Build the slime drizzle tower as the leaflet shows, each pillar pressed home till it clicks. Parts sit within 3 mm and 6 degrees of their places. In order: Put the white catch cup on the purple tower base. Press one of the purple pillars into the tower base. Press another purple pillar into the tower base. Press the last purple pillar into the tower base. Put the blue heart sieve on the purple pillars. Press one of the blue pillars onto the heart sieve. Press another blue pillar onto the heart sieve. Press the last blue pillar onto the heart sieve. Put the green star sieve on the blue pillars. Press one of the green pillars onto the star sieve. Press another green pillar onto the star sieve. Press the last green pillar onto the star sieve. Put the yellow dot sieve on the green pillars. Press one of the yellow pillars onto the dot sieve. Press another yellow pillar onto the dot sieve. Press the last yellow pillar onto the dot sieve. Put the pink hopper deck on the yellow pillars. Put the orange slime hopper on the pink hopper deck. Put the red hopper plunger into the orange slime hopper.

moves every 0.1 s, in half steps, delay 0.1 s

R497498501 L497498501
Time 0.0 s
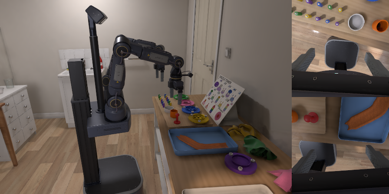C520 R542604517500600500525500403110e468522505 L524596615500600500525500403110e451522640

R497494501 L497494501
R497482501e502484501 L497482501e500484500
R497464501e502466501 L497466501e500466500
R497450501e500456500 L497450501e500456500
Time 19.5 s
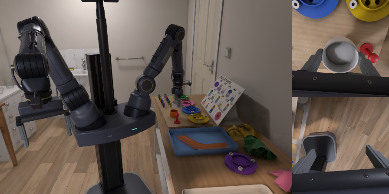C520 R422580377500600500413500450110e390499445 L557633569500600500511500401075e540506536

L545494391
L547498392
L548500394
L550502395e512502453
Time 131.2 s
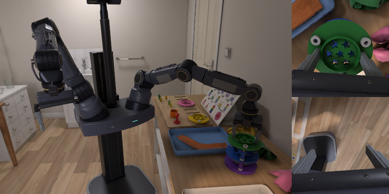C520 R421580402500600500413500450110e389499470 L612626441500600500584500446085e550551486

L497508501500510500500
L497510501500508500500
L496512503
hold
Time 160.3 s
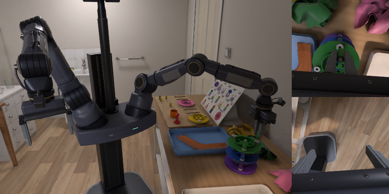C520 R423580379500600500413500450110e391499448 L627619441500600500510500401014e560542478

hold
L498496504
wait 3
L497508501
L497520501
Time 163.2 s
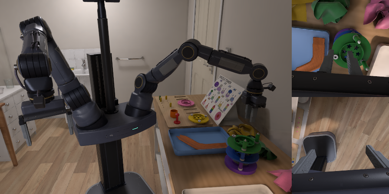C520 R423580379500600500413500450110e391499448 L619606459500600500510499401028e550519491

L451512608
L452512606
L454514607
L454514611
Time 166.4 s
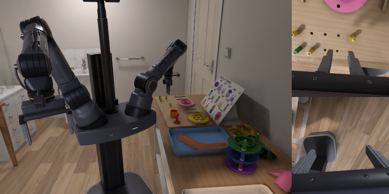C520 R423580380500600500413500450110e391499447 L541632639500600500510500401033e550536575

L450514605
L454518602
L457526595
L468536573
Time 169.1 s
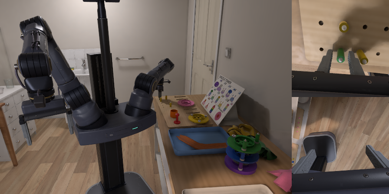C520 R423580380500600500413500450110e391499447 L529655669500600500510500401025e536565597

hold
hold
L499494497
L499468497
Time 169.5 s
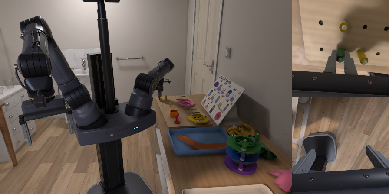C520 R423580380500600500413500450110e391499447 L528655669500600500510500401014e536565597

L501436494e513464487
L508410479e522438473
L517408457e532420458
L526428430e543414441
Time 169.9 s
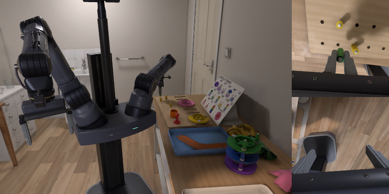C520 R423580380500600500413500450110e391499447 L530639664500600501510500401014e540553592

L531452406
L538474392
L541484391
L541490391
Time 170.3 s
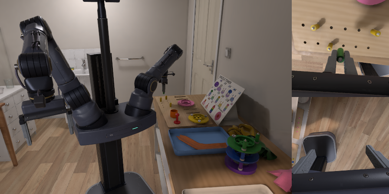C520 R423580380500600500413500450110e391499447 L538632644500600501510501401014e549536576

L542492389
L538492392
L538490392
L539488390
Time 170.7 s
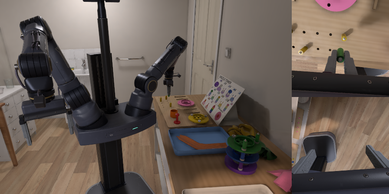C520 R423580380500600500413500450110e391499447 L546631620500600501510501401014e551523559

L538486392
L537484389e481450426
L538484387
L537486389
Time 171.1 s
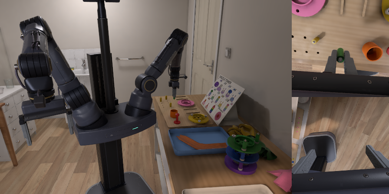C520 R423580379500600500413500450110e391499447 L554628597500600501510501401014e547512544

L537488393
L538490396
L541490395
L542488393
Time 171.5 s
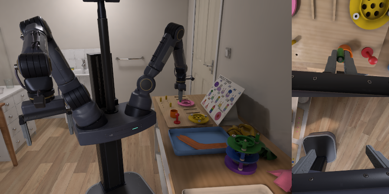C520 R423580379500600500413500450110e391499447 L563625575500600501510501401014e538504535

L543484392
L542486389
L541488391
L540488388
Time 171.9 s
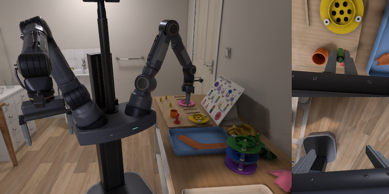C520 R423580379500600500413500450110e391499447 L572623551500600501510501400014e531500533

L536488391
L535490388
L537490389
L537488393
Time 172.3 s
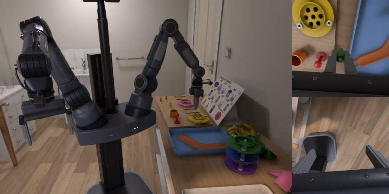C520 R423580379500600500413500450110e391499447 L580621528500600501510501401014e532500528

L536488395
L537488393
L536488391
L538488392
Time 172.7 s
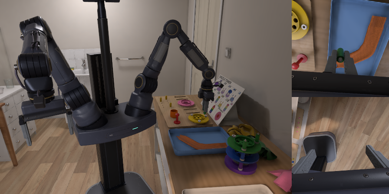C520 R423580379500600500413500450110e391499447 L588618505500600501510501401014e536502518

L538490396
L539490394
L540490393
L539488390
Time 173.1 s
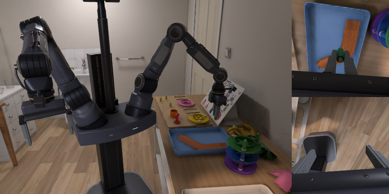C520 R423580379500600500413500450110e391499447 L596616482500600501510501401014e541507505

L539488394
L539490394
L537496402e518544433
L526518430
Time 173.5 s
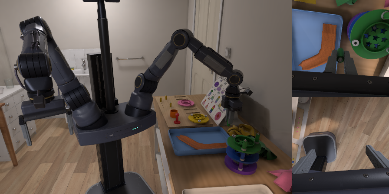C520 R423580379500600500413500450110e391499448 L604615459500600501510501401014e545515491

L514536462
L506528487
L501510498
hold
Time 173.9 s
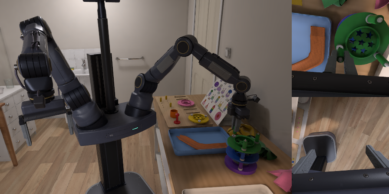C520 R423580379500600500413500450110e391499448 L606620454500600500510500401014e548520486

hold
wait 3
L498498504
hold
hold
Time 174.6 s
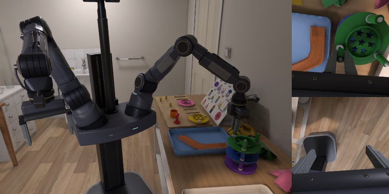C520 R423580379500600500413500450110e391499448 L606620454500600500510500401014e548520486

hold
L499504502
L499510502
L497516501
L499516502
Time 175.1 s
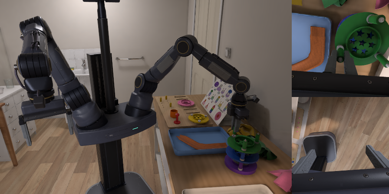C520 R423580379500600500413500450110e391499448 L606622454500600500510500401014e548520486

L499514502
L501512503
hold
hold
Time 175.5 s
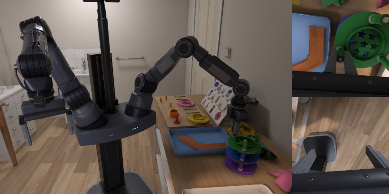C520 R422580379500600500413500450110e391499448 L606624454500600500510500401014e549521485

hold
L498504504500500500515
L498504504500500500514
hold
hold
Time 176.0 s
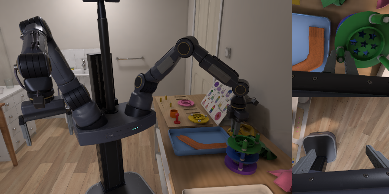C520 R423580379500600500413500450110e391499448 L606625455500600500510500400029e549522485

L499482502
L500454500
L498426508
L496410522
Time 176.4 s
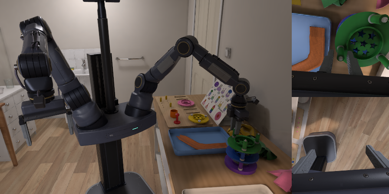C520 R423580379500600500413500450110e391499448 L606619455500600500510500401028e547518488

L491424549500498500508
L487462581500496500500
L484500599500494500517
L484520608500494500500
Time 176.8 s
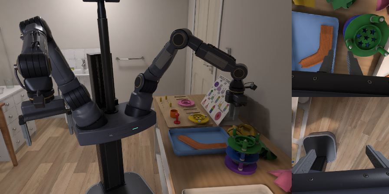C520 R423580379500600500413500450110e391499448 L604607467500600500512500401028e542509499

L482530603500494500520
L483536606502494501500
L483538601502496501507
L484542604500496500500
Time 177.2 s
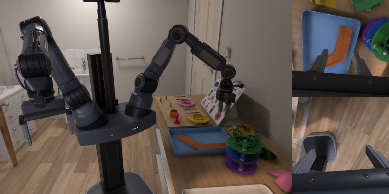C520 R423580379500600500413500450110e391499447 L601614488500600500516500401059e542507508

L484540604500494500508
L484538604500494500500
L485538606500494500507
L484536604500494500500
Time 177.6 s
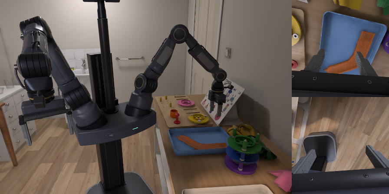C520 R423580379500600500413500450110e391499447 L598623510500600500520500402074e545507515

L484536604500494500507
L482538603500494500500
L482538603500496500508
L485536602500496500500
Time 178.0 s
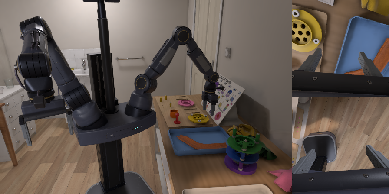C520 R423580379500600500413500450110e391499447 L595631532500600500524500403088e550510522

L484536604500494500507
L482540605503494499500
L485536589501496498504
L488534570500496500500
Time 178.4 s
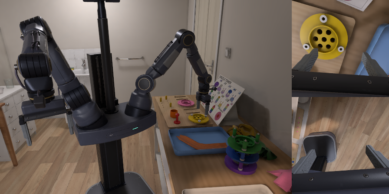C520 R423580379500600500413500450110e391499447 L592639553500600500527500404100e556516531

L492524547
hold
hold
L498498499
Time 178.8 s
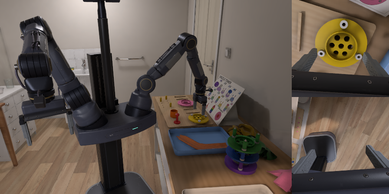C520 R423580379500600500413500450110e391499447 L591643561500600500529500404100e558519534

hold
L497512501
L499536497500502500500
L499552497
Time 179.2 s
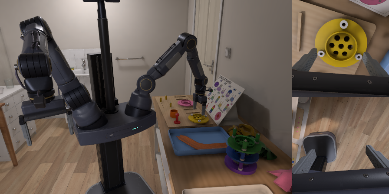C520 R423580379500600500413500450110e391499447 L591645561500600500529500404100e560521535

L498552499
L497538501
hold
R497500501 L499502502
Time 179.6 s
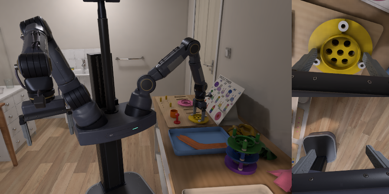C520 R423580379500600500413500450110e391499447 L591655561500600500528500404100e564527536

hold
L499500502501502498460
L499500502500502500460
L497500501500500500460
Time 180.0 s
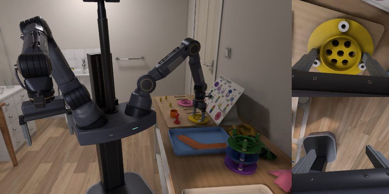C520 R423580379500600500413500450110e391499447 L591655561500600500527500404100e564527537

hold
hold
L500500500500500500460
L500500500500500500490
